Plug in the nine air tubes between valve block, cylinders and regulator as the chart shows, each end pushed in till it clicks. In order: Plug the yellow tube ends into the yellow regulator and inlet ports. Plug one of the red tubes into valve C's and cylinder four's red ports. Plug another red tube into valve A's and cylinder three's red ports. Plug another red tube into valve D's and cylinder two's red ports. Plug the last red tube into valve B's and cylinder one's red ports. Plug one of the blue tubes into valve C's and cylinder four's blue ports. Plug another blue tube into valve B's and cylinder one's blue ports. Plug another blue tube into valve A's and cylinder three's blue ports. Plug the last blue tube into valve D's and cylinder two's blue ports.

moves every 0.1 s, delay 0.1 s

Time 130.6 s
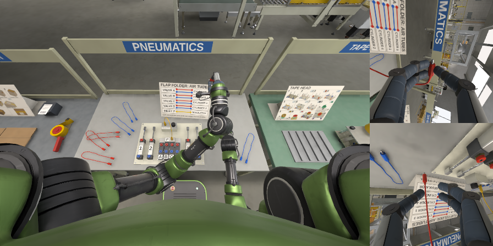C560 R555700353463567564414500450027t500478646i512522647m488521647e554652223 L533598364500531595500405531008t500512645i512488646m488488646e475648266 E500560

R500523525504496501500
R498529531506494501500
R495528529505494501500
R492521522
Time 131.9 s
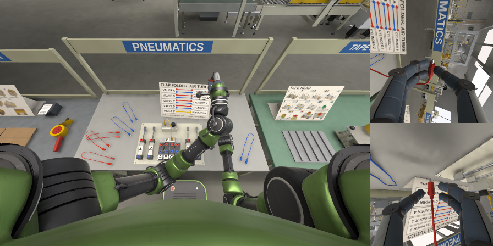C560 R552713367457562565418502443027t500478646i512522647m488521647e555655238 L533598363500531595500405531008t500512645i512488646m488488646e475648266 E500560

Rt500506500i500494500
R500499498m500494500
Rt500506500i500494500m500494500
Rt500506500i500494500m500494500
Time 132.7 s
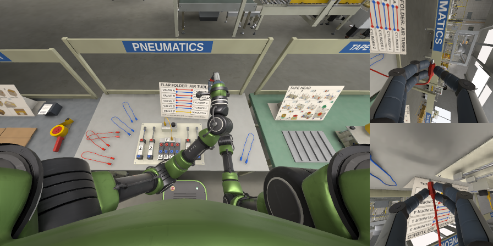C560 R552713367457562565418502443007t500488647i512512648m488511648e555655238 L533598363500531595500405531008t500512645i512488646m488488646e475648266 E500560

Rt500514493i500489494m500490495
R500495500501499499500t500519491i500485494m500487494 L497500497
R502479503504498495500t500517492i500485494 L490505495500502497500
R505459506508497490500 L482511491499503493500
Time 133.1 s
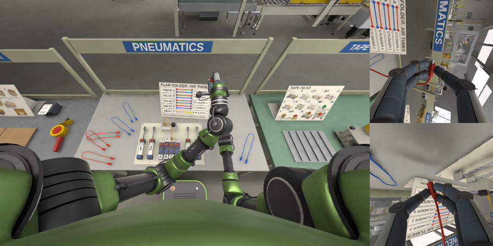C560 R552712367457562565418503443004t500490645i512512647m488509646e555655238 L532598363500531595500405531008t500512645i512488646m488488646e475648266 E500560

R506439508512496484500 L473517488499504488500
R504427509514495479500 L467521485498505484500
R501421508515494476500 L464525484497506481500
R498419506515493474500 L463528485496506479500
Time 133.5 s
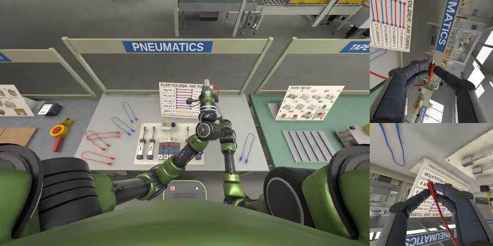C560 R555692370465561571424527441003t500490645i512512647m488509646e555654234 L524604359510532594487406533008t500512645i512488646m488488646e465652260 E500560

R494419504515494472500 L465530486496506479500
R491419503515494471500 L467531487495505479500
R487420501515495471500 L470531488495505479500
R484420499516495471500 L472531490494504479500
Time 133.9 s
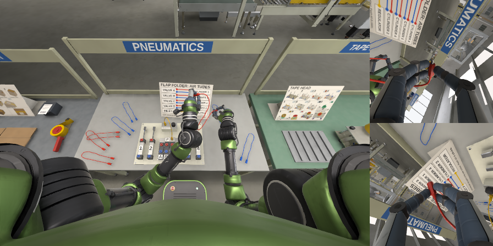C560 R553663372480557580444560443003t500490645i512512647m488509646e556654232 L512615355525532591467414539008t500512645i512488646m488488646e450655249 E500560

R481421497516496470500 L474532491493503479500
R479422496516497471500 L476533492493502479500
R477423495516499472500 L479534494492502479500
R476423494517500473500 L482535495492501479500
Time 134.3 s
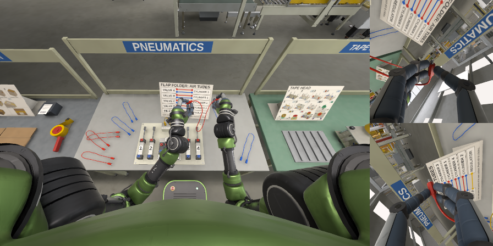C560 R547636372495546589473585455003t500490645i512512647m488509646e558654234 L504626352537531587448429547008t500512645i512488646m488488646e438655239 E500560

R474424492517502474500 L485537497492501479500t500487494m500515493
R472425491517502476500 L488539498492500478500
R470426490518503478500 L491541500491500478500
R469427490518504480500 L493542501491499478500
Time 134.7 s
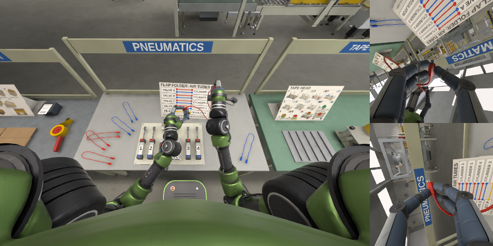C560 R538609370509527596501596473003t500490645i512512647m488509646e558655240 L499640352546528584433450554008t500513645i512488646m488488646e433653230 E500560

R467428489518505483500 L496543503491499478500
R466428488517505486500 L499545504491499478500
R464429487517505488500 L501545505491499479500
R463431486517505490500 L503543505491499482500
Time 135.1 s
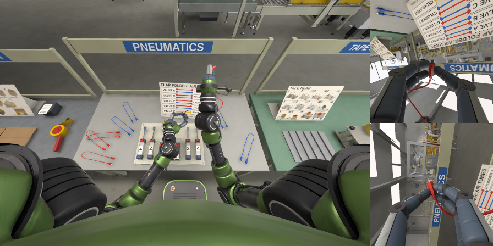C560 R527583366518503598520598493003t500490645i512512647m488509646e553655252 L498655353553524582422476558008t500513645i512488646m488488646e432652227 E500560

R463435486516505493500 L504537505492499486500
R466440486514504496500 L505531504494499489500
R472450488511503498500 L504524503495499492500
R480462490508501499500 L504518502497499494500t500490496i500509496m500510496
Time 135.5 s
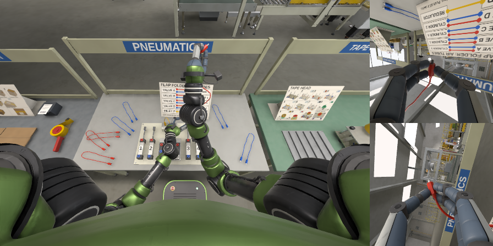C560 R514560362524484596528596509003t500490645i512512647m488509646e542652264 L499668355556521580419495558008t500513645i512488646m488488646e434653228 E500560

R489478494505500499500 L502510501498500497500t500497499i500503499m500503499
Lt500501500i500499500m500499500
R500497498501500500500 Lt500502500i500498500m500498500
L501500498500500500500t500503500i500496500m500497500
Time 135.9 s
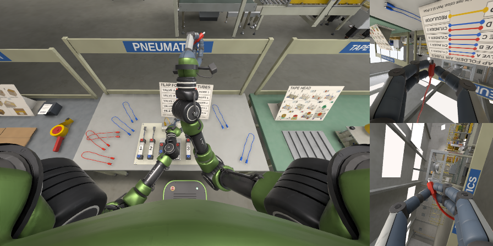C560 R510553360524478595529595514003t500490645i512512647m488509646e536650270 L500672356556521580418500558011t500515645i512487646m488487646e435653229 E500560

Lt500504500i500495500m500495500
Lt500506500i500493500m500494500
Lm500494500
Lt500504500
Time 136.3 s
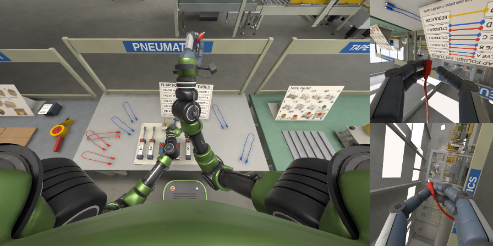C560 R510553360524478595529595514003t500491645i512512647m488509646e536650270 L500672355556521580418500558019t500518645i512482646m488483646e435653229 E500560

hold
hold
hold
L499498497
